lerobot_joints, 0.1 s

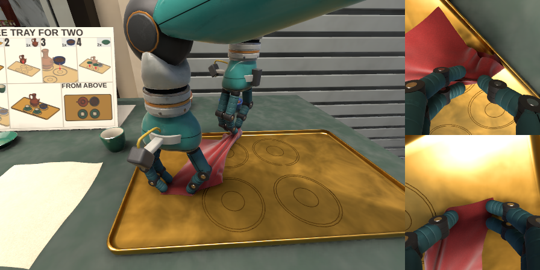R joints 95 10 -91 78 87 -71 -1, 389 117 21, 0 0 -100, 4 100 0, 33, tips 0 -26 146, 12 24 147, -12 24 147. L joints 93 23 -86 54 -85 77 18, 563 31 63, 0 0 -100, 85 -52 0, 13, tips 0 15 145, 12 -16 146, -12 -16 147. Torso joints 481. Base. Head 14 32. Camera 195 22 257, 82 20 -53, 24 -97 0
{"right_j1.pos": 94.8, "right_j2.pos": 10.3, "right_j3.pos": -91.2, "right_j4.pos": 77.5, "right_j5.pos": 87.4, "right_j6.pos": -71.2, "right_j7.pos": -1.0, "right_grip.pos": 26, "right_thumb_x.pos": 0.0, "right_thumb_y.pos": -26.0, "right_thumb_z.pos": 145.6, "right_index_x.pos": 11.5, "right_index_y.pos": 23.7, "right_index_z.pos": 146.5, "right_middle_x.pos": -11.5, "right_middle_y.pos": 23.9, "right_middle_z.pos": 146.5, "left_j1.pos": 92.9, "left_j2.pos": 22.6, "left_j3.pos": -85.8, "left_j4.pos": 53.7, "left_j5.pos": -85.4, "left_j6.pos": 76.9, "left_j7.pos": 18.1, "left_grip.pos": 11, "left_thumb_x.pos": 0.0, "left_thumb_y.pos": 14.6, "left_thumb_z.pos": 145.1, "left_index_x.pos": 11.5, "left_index_y.pos": -15.9, "left_index_z.pos": 146.5, "left_middle_x.pos": -11.5, "left_middle_y.pos": -16.0, "left_middle_z.pos": 146.7, "t1.pos": 480.7, "forward.pos": 0.0, "left.pos": 0.0, "turn_left.pos": 0.0, "pan.pos": 14.0, "tilt.pos": 32.1}

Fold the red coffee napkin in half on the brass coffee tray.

{"right_j1.pos": 94.4, "right_j2.pos": 10.0, "right_j3.pos": -91.5, "right_j4.pos": 77.4, "right_j5.pos": 87.4, "right_j6.pos": -70.9, "right_j7.pos": -0.9, "right_grip.pos": 29, "right_thumb_x.pos": 0.0, "right_thumb_y.pos": -27.7, "right_thumb_z.pos": 146.5, "right_index_x.pos": 11.5, "right_index_y.pos": 26.8, "right_index_z.pos": 147.6, "right_middle_x.pos": -11.5, "right_middle_y.pos": 25.5, "right_middle_z.pos": 147.4, "left_j1.pos": 93.1, "left_j2.pos": 22.6, "left_j3.pos": -85.7, "left_j4.pos": 53.2, "left_j5.pos": -85.4, "left_j6.pos": 76.9, "left_j7.pos": 17.0, "left_grip.pos": 19, "left_thumb_x.pos": 0.0, "left_thumb_y.pos": 25.1, "left_thumb_z.pos": 147.0, "left_index_x.pos": 11.5, "left_index_y.pos": -16.5, "left_index_z.pos": 146.5, "left_middle_x.pos": -11.5, "left_middle_y.pos": -16.3, "left_middle_z.pos": 147.0, "t1.pos": 480.4, "forward.pos": 0.0, "left.pos": 0.2, "turn_left.pos": 0.0, "pan.pos": 14.0, "tilt.pos": 32.1}
